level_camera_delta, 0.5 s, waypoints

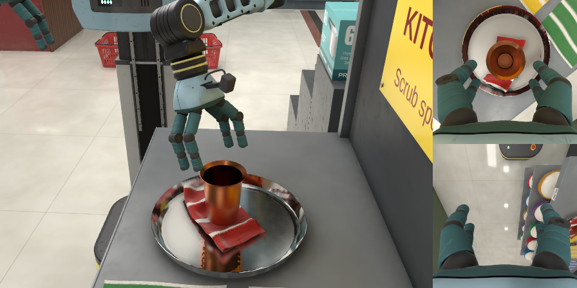R -421 248 870, 0 100 0, 100 0 -6, 112, tips 19 -66 131, 19 66 131, -19 66 131, -19 -66 131. L -5 371 624, 26 93 -27, -71 0 -70, 90, tips 18 53 131, 19 -53 131, -19 -53 131, -19 53 132. Camera 507, 0 50 87, 100 0 0

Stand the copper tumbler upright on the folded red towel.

R501500500500500500500r500500500 L496446558500500500501t501501500i500499500m500499500r500500500
